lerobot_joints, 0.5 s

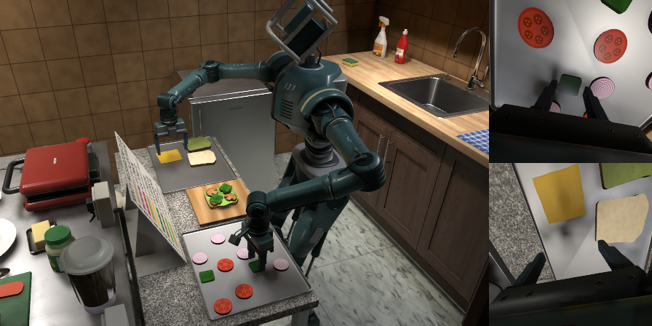R joints 85 30 -92 80 -93 85 132, 532 -151 92, 0 0 -100, -99 -15 0, 100. L joints 70 89 -90 105 -96 70 -149, 350 474 27, 0 0 -100, 24 -97 0, 50. Torso joints 455. Base. Camera 601 1332 915, -21 -83 -52, -97 24 0
{"right_j1.pos": 85.3, "right_j2.pos": 30.2, "right_j3.pos": -91.9, "right_j4.pos": 80.4, "right_j5.pos": -93.2, "right_j6.pos": 85.2, "right_j7.pos": 131.9, "right_grip.pos": 91, "left_j1.pos": 69.5, "left_j2.pos": 88.6, "left_j3.pos": -90.4, "left_j4.pos": 104.7, "left_j5.pos": -95.8, "left_j6.pos": 70.0, "left_j7.pos": -149.0, "left_grip.pos": 46, "t1.pos": 454.8, "forward.pos": 0.0, "left.pos": 0.0, "turn_left.pos": 0.0}

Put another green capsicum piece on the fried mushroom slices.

{"right_j1.pos": 85.3, "right_j2.pos": 30.2, "right_j3.pos": -91.9, "right_j4.pos": 80.4, "right_j5.pos": -93.2, "right_j6.pos": 85.3, "right_j7.pos": 131.9, "right_grip.pos": 91, "left_j1.pos": 68.3, "left_j2.pos": 87.8, "left_j3.pos": -91.2, "left_j4.pos": 103.8, "left_j5.pos": -96.4, "left_j6.pos": 68.0, "left_j7.pos": -149.0, "left_grip.pos": 46, "t1.pos": 454.8, "forward.pos": -0.1, "left.pos": 0.2, "turn_left.pos": 0.0}
